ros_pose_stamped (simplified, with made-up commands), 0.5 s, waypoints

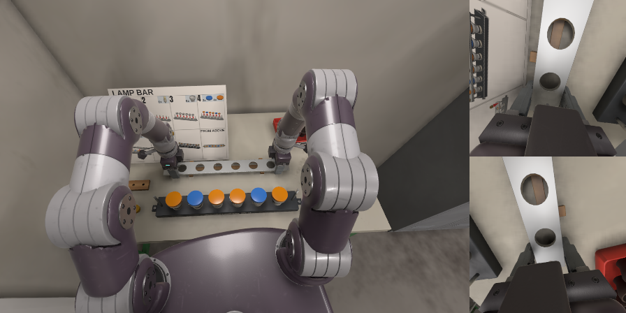R 415 -266 19, 1 0 -100, 99 -14 1, 56. L 473 139 19, 0 0 -100, -99 14 0, 56. Base. Camera 12 -14 739, 55 -10 -83, -19 -98 0
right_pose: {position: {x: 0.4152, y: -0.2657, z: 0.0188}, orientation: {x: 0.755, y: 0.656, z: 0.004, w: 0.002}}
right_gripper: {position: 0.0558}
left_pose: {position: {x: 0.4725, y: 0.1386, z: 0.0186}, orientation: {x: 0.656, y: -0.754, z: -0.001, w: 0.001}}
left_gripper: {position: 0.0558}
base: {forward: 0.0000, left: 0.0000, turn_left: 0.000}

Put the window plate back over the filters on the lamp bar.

right_pose: {position: {x: 0.4152, y: -0.2657, z: 0.0488}, orientation: {x: 0.753, y: 0.658, z: 0.000, w: -0.002}}
right_gripper: {position: 0.0456}
left_pose: {position: {x: 0.4725, y: 0.1386, z: 0.0486}, orientation: {x: 0.660, y: -0.752, z: 0.000, w: 0.001}}
left_gripper: {position: 0.0455}
base: {forward: 0.0001, left: 0.0000, turn_left: 0.000}
